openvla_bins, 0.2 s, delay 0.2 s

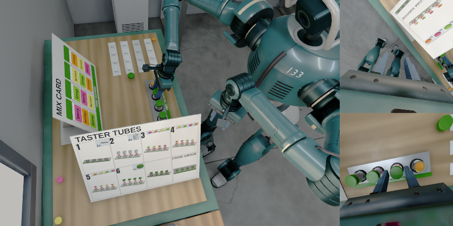R -61 -101 1071, -33 53 79, -26 -85 46, 41. L 171 31 813, -9 50 86, -76 -60 27, 42. Base. Camera 945, 9 -50 -86

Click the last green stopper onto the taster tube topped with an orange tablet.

128 124 122 128 128 128 115 128 128 128 128 128 128 96 128 128 128
